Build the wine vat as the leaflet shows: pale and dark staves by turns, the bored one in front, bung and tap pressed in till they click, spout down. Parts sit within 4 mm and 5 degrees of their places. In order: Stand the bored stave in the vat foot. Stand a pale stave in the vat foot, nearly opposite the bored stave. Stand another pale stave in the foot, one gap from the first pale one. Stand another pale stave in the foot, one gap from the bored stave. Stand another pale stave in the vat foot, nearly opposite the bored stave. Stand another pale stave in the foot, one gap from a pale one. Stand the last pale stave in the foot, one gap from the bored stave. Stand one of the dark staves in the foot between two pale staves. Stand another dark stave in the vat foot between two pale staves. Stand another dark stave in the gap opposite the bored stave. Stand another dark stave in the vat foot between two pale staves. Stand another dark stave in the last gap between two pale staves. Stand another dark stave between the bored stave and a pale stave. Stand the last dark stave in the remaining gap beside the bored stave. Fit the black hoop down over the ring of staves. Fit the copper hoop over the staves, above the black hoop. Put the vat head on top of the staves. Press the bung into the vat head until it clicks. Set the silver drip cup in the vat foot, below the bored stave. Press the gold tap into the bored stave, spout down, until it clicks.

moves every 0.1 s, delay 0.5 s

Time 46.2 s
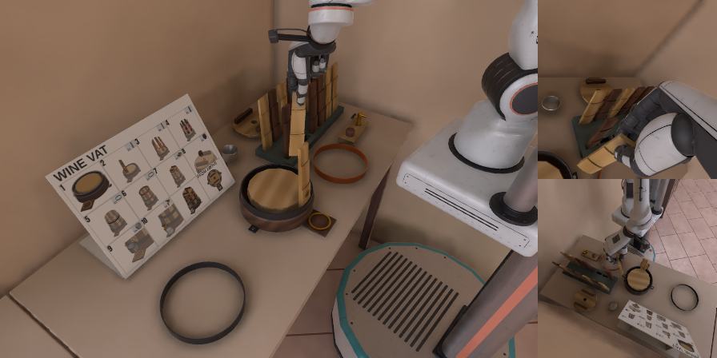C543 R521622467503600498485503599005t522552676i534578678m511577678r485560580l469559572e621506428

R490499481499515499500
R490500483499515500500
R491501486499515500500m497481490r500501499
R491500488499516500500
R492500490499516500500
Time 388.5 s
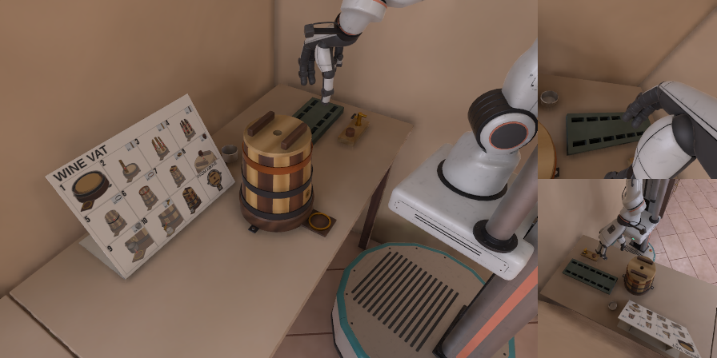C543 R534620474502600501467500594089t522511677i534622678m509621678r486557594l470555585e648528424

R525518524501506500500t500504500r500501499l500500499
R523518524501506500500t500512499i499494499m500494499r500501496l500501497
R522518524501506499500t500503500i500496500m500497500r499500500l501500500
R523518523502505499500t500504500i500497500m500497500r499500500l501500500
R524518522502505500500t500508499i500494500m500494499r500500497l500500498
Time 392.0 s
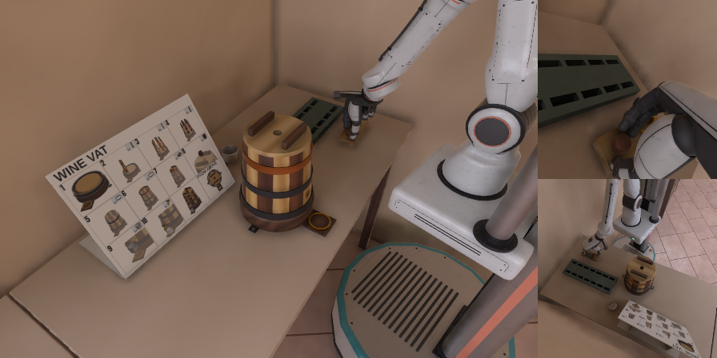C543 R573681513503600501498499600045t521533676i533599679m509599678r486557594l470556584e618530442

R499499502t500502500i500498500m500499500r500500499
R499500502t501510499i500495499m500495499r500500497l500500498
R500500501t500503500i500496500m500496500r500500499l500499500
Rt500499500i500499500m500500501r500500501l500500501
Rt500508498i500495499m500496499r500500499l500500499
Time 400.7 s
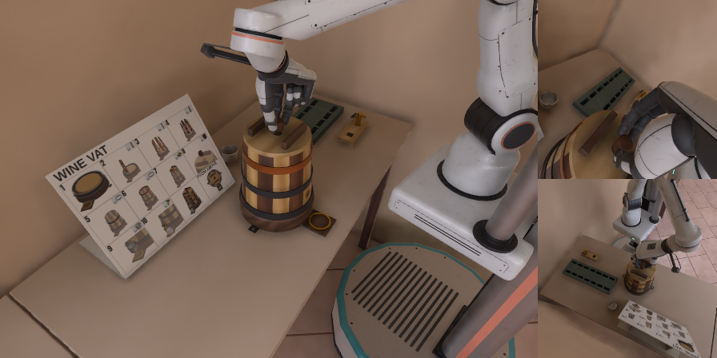C543 R506620435503600500538499593021t521546676i533587677m509589677r486561579l469560572e598536419

R501505500
R501504500
R501504501
R501505501
hold
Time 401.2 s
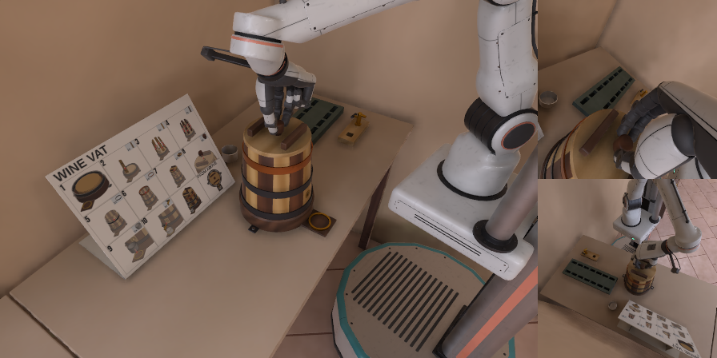C543 R506621434503600500539499592021t521546676i533587677m509589677r486561579l469560572e597536419

R501505501
R502506501
R502507501
R501507501
hold
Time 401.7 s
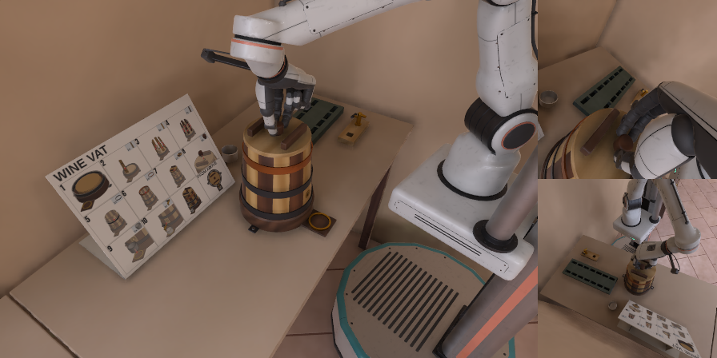C543 R506622434503600500539499592021t521546676i534587677m509589677r486561579l469560572e597536419

R501506500
R501507500t503524492
R501507501
R501508501
hold
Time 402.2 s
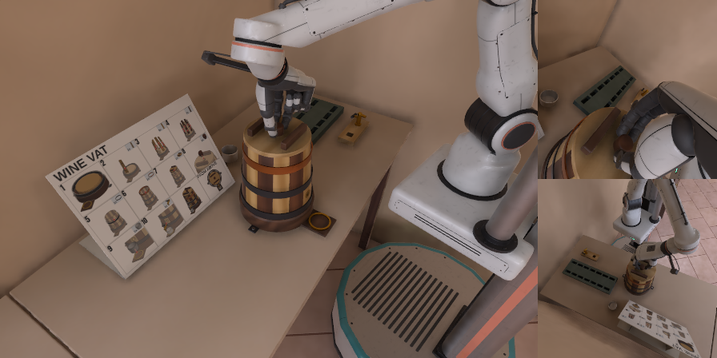C543 R506623434503600500539499592021t521545676i534587677m509588677r486561579l469560572e597536419

R501499501
hold
hold
hold
hold
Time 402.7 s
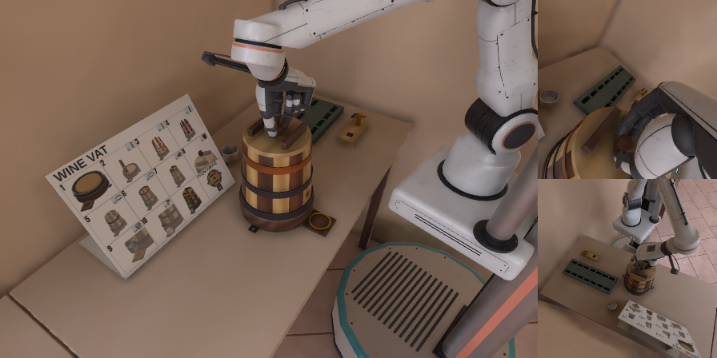C543 R506623434503600500539499592021t521545676i534586677m509588676r486561579l469560572e596536419

hold
hold
hold
R501498500
R501497500
R501497500
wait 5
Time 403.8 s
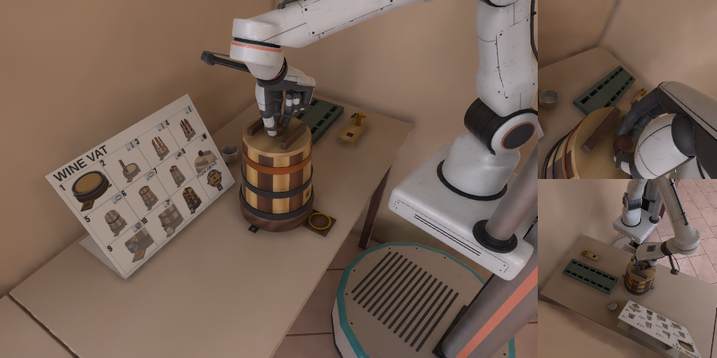C543 R506623434503600500539499592021t521545676i534587677m509588677r486561579l469560572e596536419

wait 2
R502499501
R502500501t501518495i498492498m499491497
Rt500506498i499497499m500497499
Rt500499500i500501500m500501500
Rt500499500i500502500
Rt500499500i500502500m500502500
Rt500499500i500502500m500502500
Rt500495500i500506500m500506500r500499502l500499502
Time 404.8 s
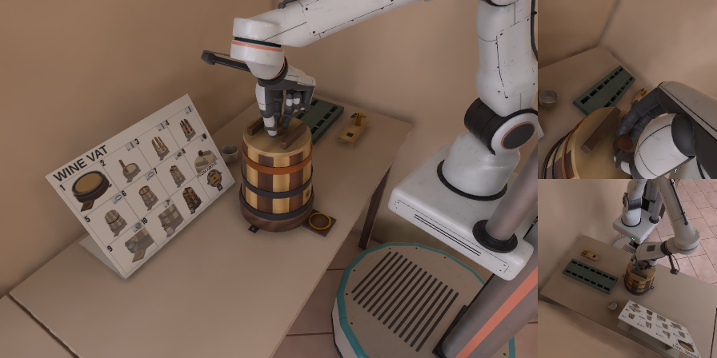C543 R506623435503600500539499592021t521545676i534587677m509588677r486561579l469560572e597536419

Rt500491500i500509500m500508500
Rr500497508l501497507
Rr500498505l502496506
Ri500502500r500496506l501498507
Rt501500501m500501501r500498505l501499505
Rl500501504
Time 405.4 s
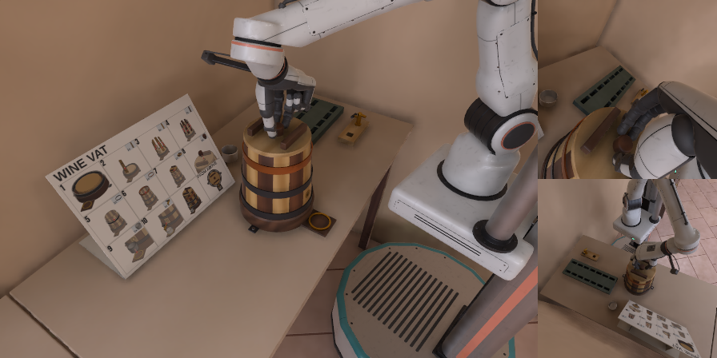C543 R506623434503600500539499592032t521540676i534593678m509594677r486560581l468559573e597536419

Rr500500503l501500503
Rr500501502
Rr500501502
R502494500r500501502
R502487500t500499500i500501501
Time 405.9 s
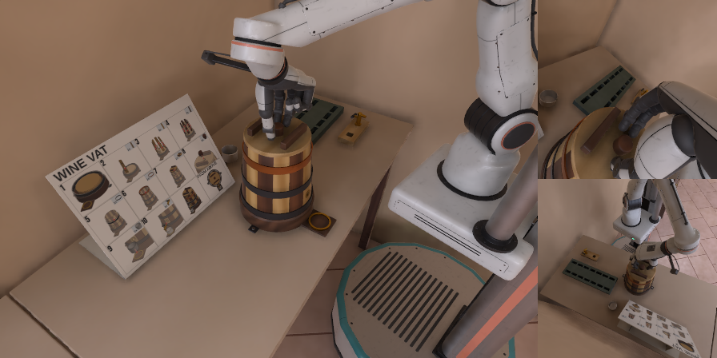C543 R506623435503600500539499592045t521534676i534599678m509600678r486556590l470555583e597536419

R501479501
R500476503500499500500t500497500i500502500m500502500
R498477512500494500500t500496500i500503500m500503500
R495482522500489501500t500499500i500501500m500501500
R493490529500487501500t500496500i500504500m500504500
R492498532501486501500t500499500i500501500m500502500
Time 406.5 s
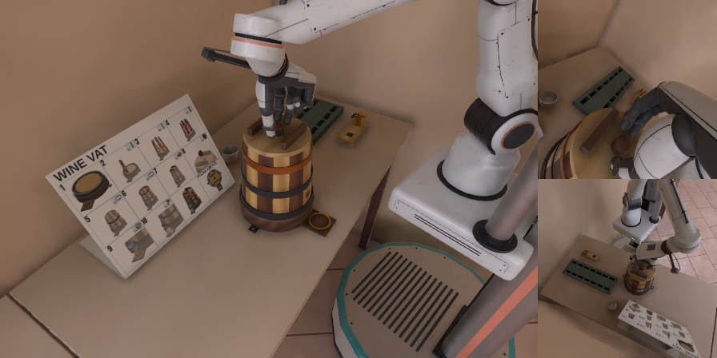C543 R506620434503600500539499592045t521534677i534600678m509600678r486557594l470555585e597536419

R490501533501484502500t500494500i500506500m500506500
R490501533501484502500t500499500i500501500m500501500
R490501534501485502500t500494500i500506500m500506500
R489503532500485502500t500499500i500501500m500501500
R488507530500485503500t500494500i500506500m500506500
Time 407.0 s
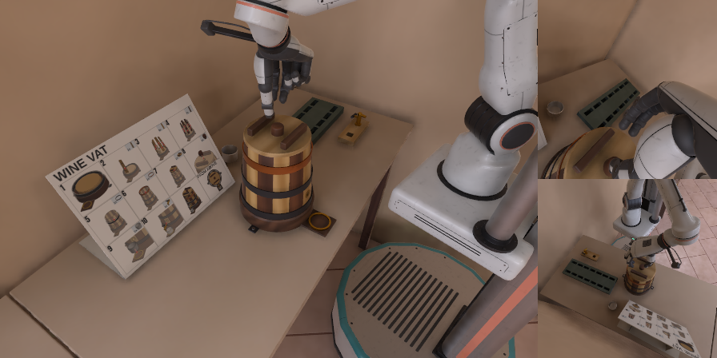C543 R504610443503600500526500597051t521530677i534603678m509603678r486557594l470555585e602534422

R487512529501485503500t500499500i500501500m500501500
R485517527501484503500t500495500i500505500m500504500
R483521524500485503500t500498500i500501500m500501500
R480523523500486503500t500496500i500503500m500503500
R479524522500486503500t500498500i500501500
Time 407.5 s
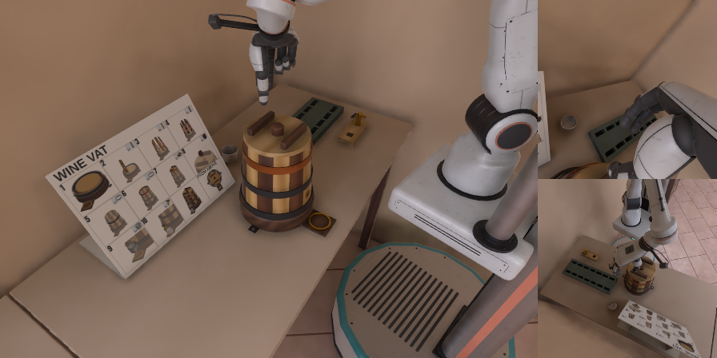C543 R497612460501600500496500600063t521525677i534609678m509609678r486557594l470555585e607532426

R480525521500486503500t500498500i500502500m500502500
R481526522500486503500t500498500
R481526521500486503500i500502500m500501500
R480527519500486504500
R482529516500487503500
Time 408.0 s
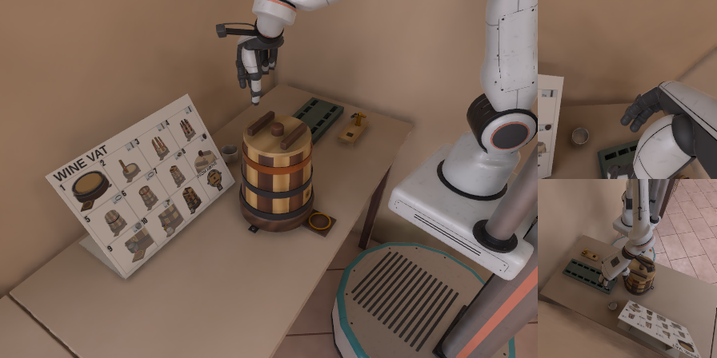C543 R487621474499600500468500595071t521520677i534613678m509613678r486557594l470555585e605533430

R485532512500488503500
R487536505500490503500
R489537500500492502500
R492537498500493502500
R496536499500495502500
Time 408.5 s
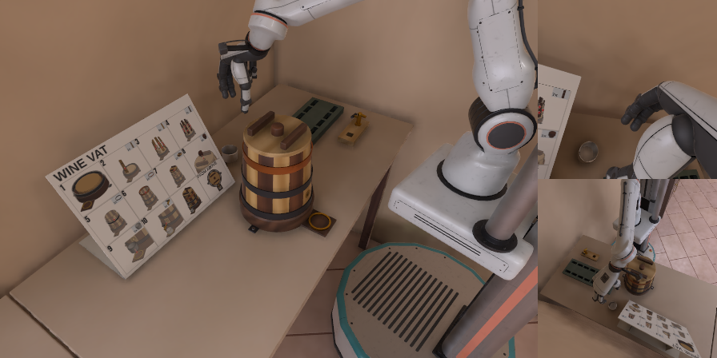C543 R475636485497600498444500583076t521518677i534615678m509615678r486557594l470555585e596537437

R499534499500497501500
R500530498
R501525497500499501500
R501520498
R502515499
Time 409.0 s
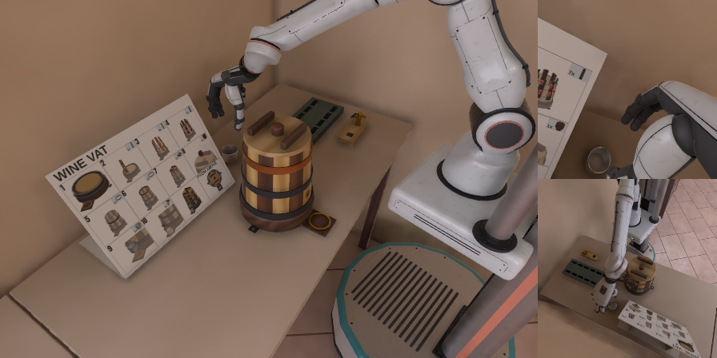C543 R467655487496600497429499571077t521517677i534616678m509615678r486557594l470555585e586543442

R502510499
R502504499
hold
hold
hold
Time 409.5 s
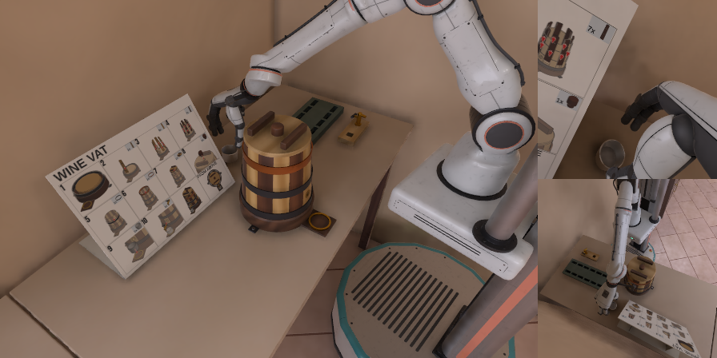C543 R467670486495600497427499568077t521517677i534616678m509615678r486557594l470555585e580548444

R501502500
R502505500500501500500t501501500m500499500
R502509500i500499500
R502510501t500502500i500497500m500498500
R502512501499500500500t500505499m500497499r500500499l500500499
R502513500t500502500r500501500l499500500
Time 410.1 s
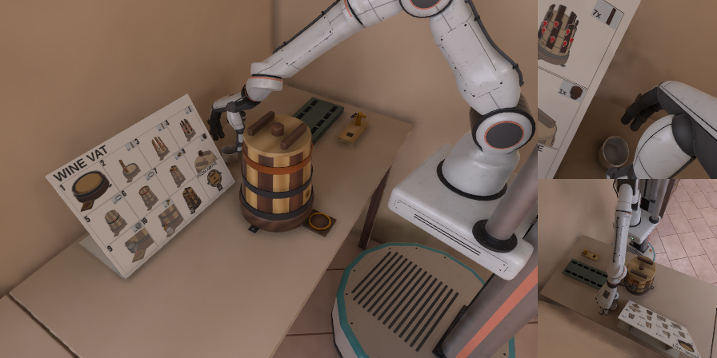C543 R467673486495600497427498568077t521517677i534616678m509615678r486557594l470555585e579549444

R502512500t500503500i500498500m500497500r500500499l500500499
R501508500t500508499i499495499m500495499r500501496l500501497
R501505500t500502500i500498500m500499500r500499500l501500500
R501504499t500499500m500501500r500500502
hold
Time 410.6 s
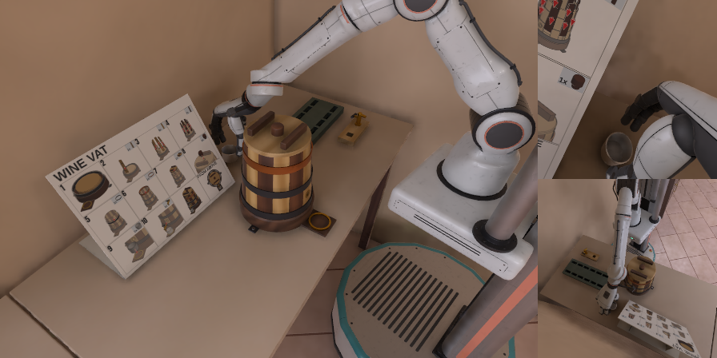C543 R467679486495600496427499569072t521520677i534613678m509613678r486557594l470555585e577551445

Rl500500501
Rt500499500
hold
Rt500503500i500497500m500498500
Rt500505500i500494500m500495500
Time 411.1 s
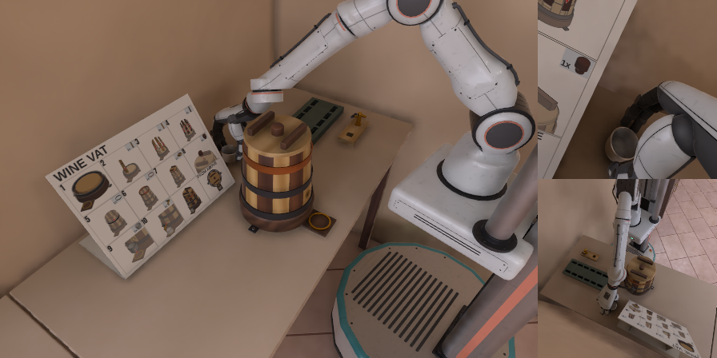C543 R468684486495600496427500569065t521524676i534610678m509610677r486557593l470555584e575554446

hold
Rt500504500i500494500m500496500
Rt500504500i500494500m500496500
Ri500494500m500496500
Rt500504500i500494500m500496500
Rt500499500i500499499m500496500
Rm500496500
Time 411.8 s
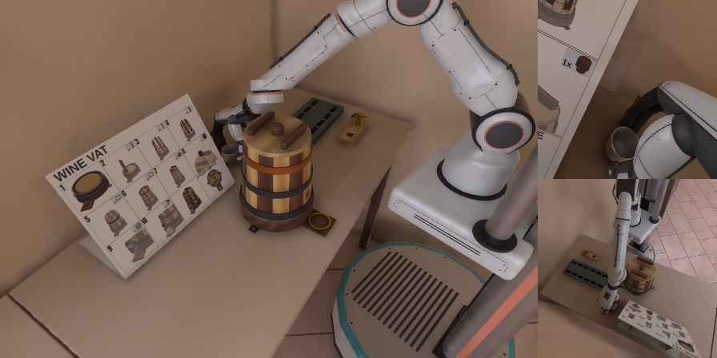C543 R468684486495600496427499569058t521526677i534606678m509607678r486557594l470555585e575554446

Rm500496501
Rt500502500m500501500
Rt500508499i499497500m500499499r500500498l500500498
Rt501514498i499494500m500496498r500500496l501500496
Rt501516497i499493499m500493498r500500496
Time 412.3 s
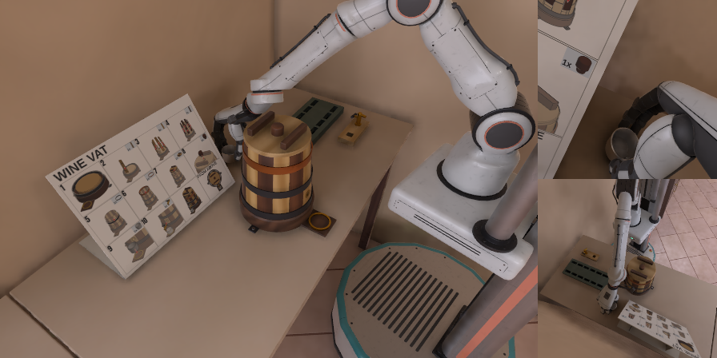C543 R468684486495600496427499569049t521529677i534599678m509601678r486557594l470555585e575554446

R501495501i499493498r500500496l501501496
R501490501t501515497i499491498m500492498r500500496l501501496
R501484500r500500496
R501480499r500501496l500501497
R502474498500501500500r500501496l500501497
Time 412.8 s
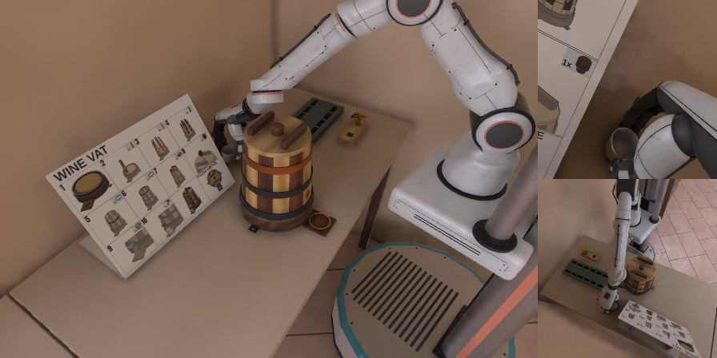C543 R468684486495600496427499569047t521531676i533599678m509599678r486557591l470555582e575554446

R504471499
R510469502500503500500r499501496l500501497
R517469505500506500500
R523469508500508500500
R526471511500509500500r500502498l500501499
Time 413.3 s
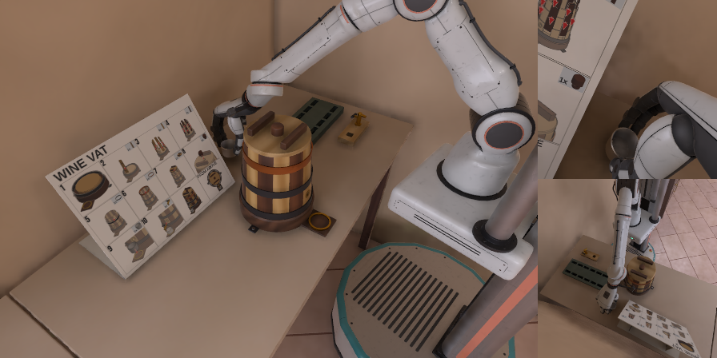C543 R467677486495600496428499569046t521531676i534599678m509599678r486558585l470557577e577551445

R528473511500510500500
R529474509500510499500
R531474508500511499500
R531475507500511499500
R533476505500511499500
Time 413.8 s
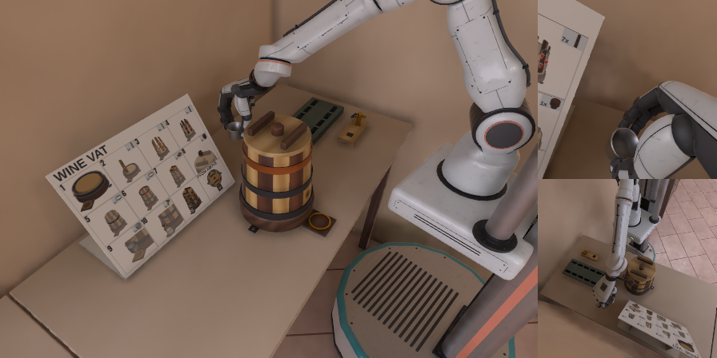C543 R475660488494600497435498576046t521531676i534599678m509599678r486559581l469558573e587543442

R533478502500512499500
R535483496500513499500
R536488490500513499500
R536493485500513499500
R535496482500513499500
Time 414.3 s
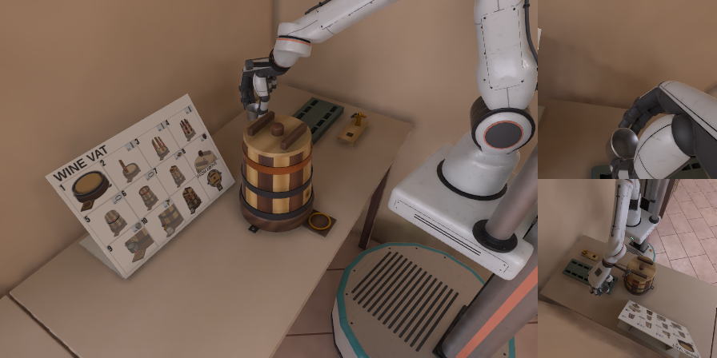C543 R491647493493600498451498587046t521531676i534599678m509599678r486560580l469559573e602535438

R535498480499513499500
R535499479499512499500
R535500479500512498500
R534500480500513498500
R533501479499513499500
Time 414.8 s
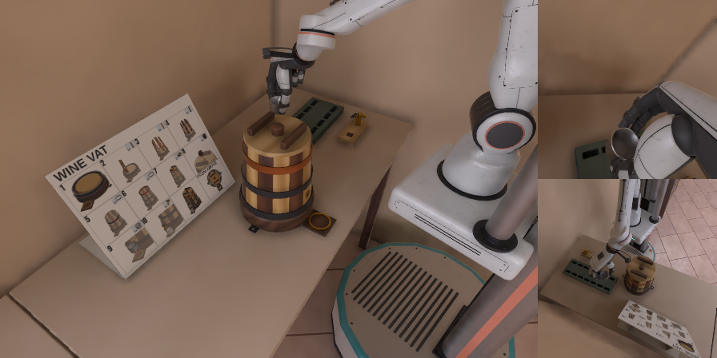C543 R510640489492600500474497597046t521531676i534599678m509599678r486560580l469559573e616529432

R532501477499512499500
R529502473499511498500
R523503471499510498500
R519506469499510499500
R517508466499509499500
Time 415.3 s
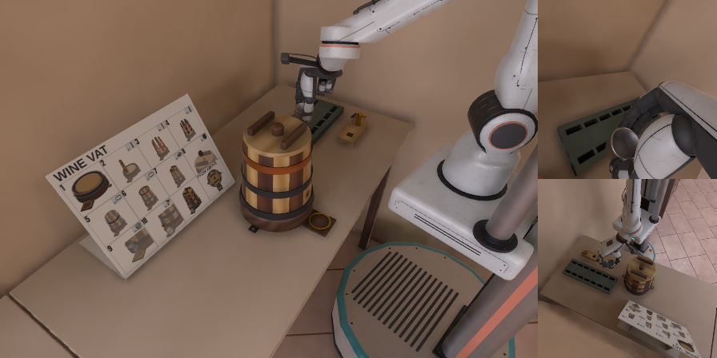C543 R528639479492600503498497600046t521531676i534598678m509599678r486560580l469559573e629527427

R515508464498508499500
R513508462498508499500
R514509462499508499500
R514509464499507499500
R512510466498507499500
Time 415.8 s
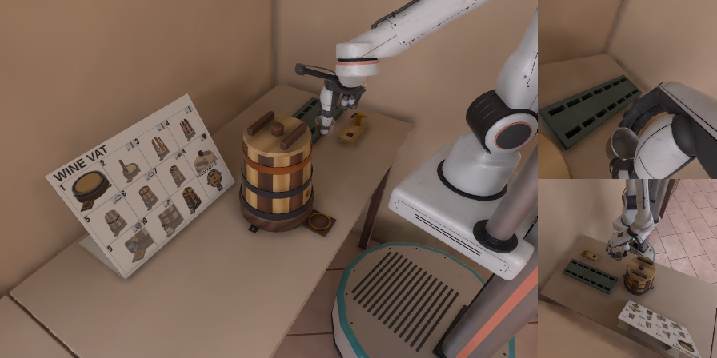C543 R542641463492600504518497598046t521531676i534598678m509599678r486560580l469559573e636527426

R509512465498508499500
R503514464498507499500
R497516465498505500500
R490518468498504500500
R485521470498503499500
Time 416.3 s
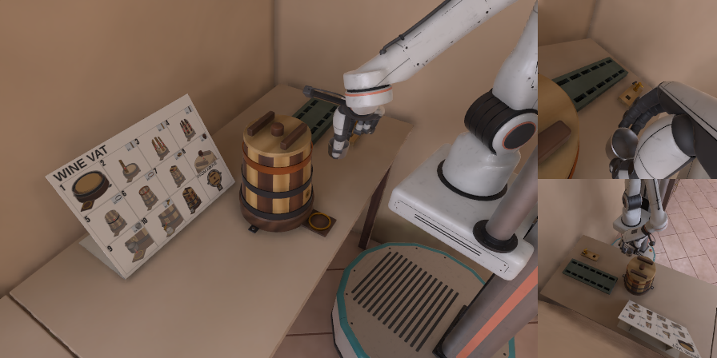C543 R549646444493600506532497595046t521531676i534598678m509599678r486560580l469559573e633527426

R481521473499502499500
R481520477499502500500
R484521483
R487522490498501501500
R490521496
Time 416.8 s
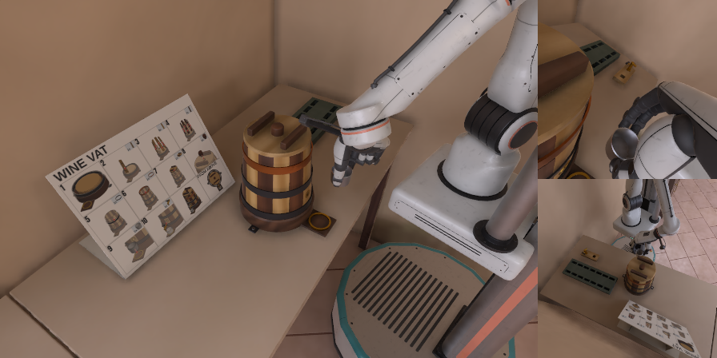C543 R548655425494600506542497591046t521531676i534598678m509598678r486560580l469559573e620529420

R493519500
R496515500
R498510500
R499504500
hold
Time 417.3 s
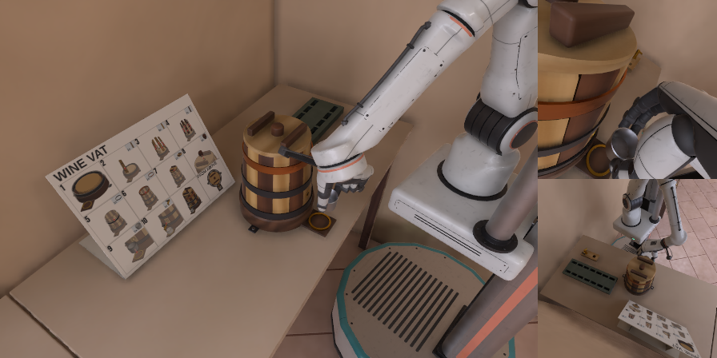C543 R539667416495600506545497589046t521531676i534598678m509598678r486560580l469559573e603534411

hold
hold
R500502501
R500506501
R500509502499500500500
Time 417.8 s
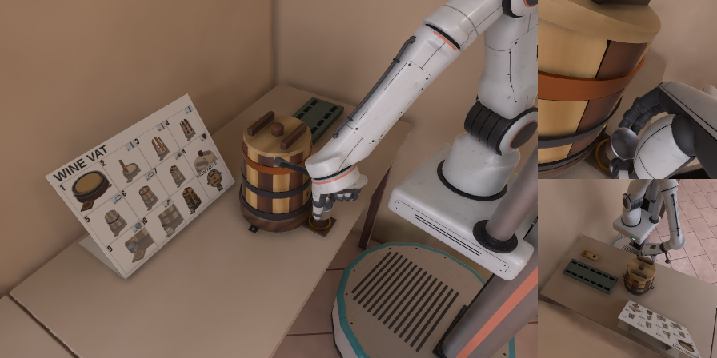C543 R537673415495600505545498589046t521531676i534598678m509598678r486560580l469559573e598537409

R500511502
R500511502499500499500
R501509501
R501506501
R501505501
